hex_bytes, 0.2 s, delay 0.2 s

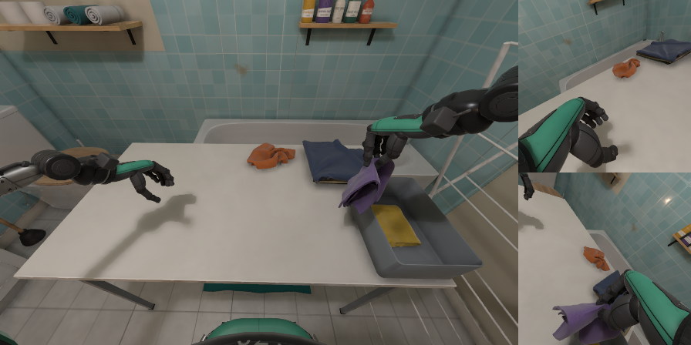R 262 279 318, 0 100 1, -43 -1 90, 2, tips 9 33 124, 22 47 125, 4 52 127, -13 48 122, -27 49 109. L -281 405 336, 35 93 -8, -21 0 -98, 47, tips 15 -16 124, 21 -78 125, 4 -78 125, -12 -78 122, -28 -80 109. Base. Head 0 41. Camera 574, 0 70 71, 100 0 0

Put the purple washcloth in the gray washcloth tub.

68D7517FD7F1802942FFF80080080080080080080080080080080080080080080080080080080080080081C800800800800800800800800800800800800800800800800800800800800
